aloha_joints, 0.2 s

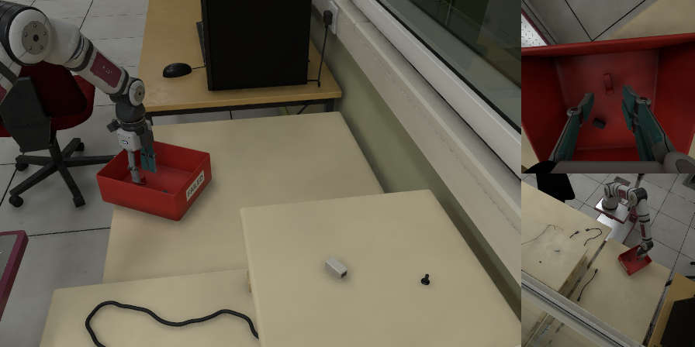R joints -56 52 2 87 -2 41 93, 647 497 55, 0 0 -100, 56 83 0, 46. Torso joints 306. Camera 828 -595 839, 11 79 -60, 99 -14 -1
[-0.970, 0.900, 0.037, 1.519, -0.040, 0.721, 1.617, 0.38, 0.306]

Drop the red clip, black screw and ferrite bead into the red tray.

[-0.968, 0.897, 0.037, 1.526, -0.040, 0.717, 1.615, 0.38, 0.306]
